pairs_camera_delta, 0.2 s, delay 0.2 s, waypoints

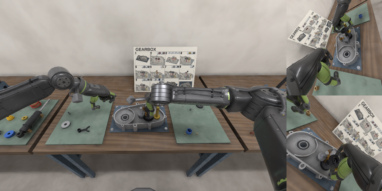R 31 75 586, 2 74 67, -15 -66 74, 23, tips 17 20 107, 17 73 107, 6 45 64, -10 42 57, -22 41 52. L -186 50 559, 0 73 68, -81 40 -43, 28, tips 16 -17 107, 16 -76 107, 6 -44 74, -10 -41 66, -22 -39 60. Base. Head 0 43. Camera 539, 0 -73 -68

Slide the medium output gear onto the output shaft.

R: position x=+0 y=+3 z=+3 rotation rx=+0.2 ry=-0.6 rz=+0.3 grip=-15 thumb thumb_x=-1 thumb_y=+3 thumb_z=-1 index index_x=+1 index_y=-4 index_z=-1 ring ring_x=+0 ring_y=+0 ring_z=+0 little little_x=+1 little_y=-1 little_z=+1 | L: position x=+0 y=-1 z=+0 rotation rx=-0.5 ry=-0.3 rz=+0.1 grip=-1 thumb thumb_x=+0 thumb_y=+0 thumb_z=+0 index index_x=+0 index_y=+1 index_z=+0 middle middle_x=+0 middle_y=+0 middle_z=-1 ring ring_x=+0 ring_y=+0 ring_z=+0 little little_x=+0 little_y=+0 little_z=+0 | base forward=+0 left=+1 turn_left=+0.0 | head pan=+0.1 tilt=+0.0
